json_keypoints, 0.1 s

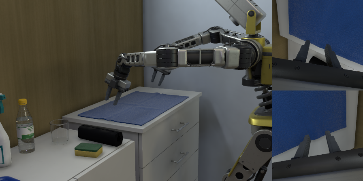R 621 -202 938, 38 1 -93, 93 0 38, 40. L 618 299 938, 38 4 -92, -92 0 -39, 40. Camera -260 1643 1331, 47 -86 -21, -88 -48 -2
{"right": {"points": [576.3, -203.4, 1049.4, 593.8, -202.4, 927.0, 649.2, -202.3, 949.5]}, "left": {"points": [572.1, 294.3, 1048.9, 590.8, 299.1, 926.8, 645.8, 298.9, 949.7]}}

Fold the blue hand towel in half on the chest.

{"right": {"points": [544.4, -203.5, 1054.1, 543.2, -202.9, 930.4, 601.4, -202.4, 944.3]}, "left": {"points": [539.3, 294.7, 1054.2, 539.7, 296.9, 930.6, 597.5, 297.1, 945.2]}}
